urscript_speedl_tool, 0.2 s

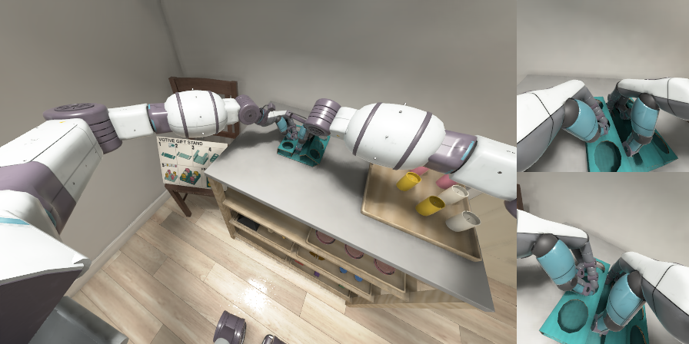R 189 513 564, -15 98 8, 46 0 89, 53, tips 22 7 153, 21 107 155, 9 54 93. L 155 499 581, 59 74 -31, -47 0 -88, 0, tips 22 -50 152, 25 -67 154, 9 -54 91. Base. Head 22 52. Camera 1376, 0 79 62, 100 0 0

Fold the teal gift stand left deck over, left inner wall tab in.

speedl(in_tool([-0.001, 0.001, -0.005, 0.00, 0.00, 0.00]), a=5) # right
rq_move(142) # right
set_thumb([0.000, 0.000, 0.000]) # right
set_index([0.000, 0.000, 0.000]) # right
set_middle([-0.007, -0.003, 0.003]) # right
speedl(in_tool([-0.015, -0.004, 0.015, 0.00, 0.00, 0.00]), a=5) # left
rq_move(255) # left
set_thumb([0.000, 0.000, 0.000]) # left
set_index([0.000, 0.000, 0.000]) # left
set_middle([0.000, 0.000, 0.000]) # left
set_base([0.000, 0.000, 0.00])
set_head([0.00, 0.00])
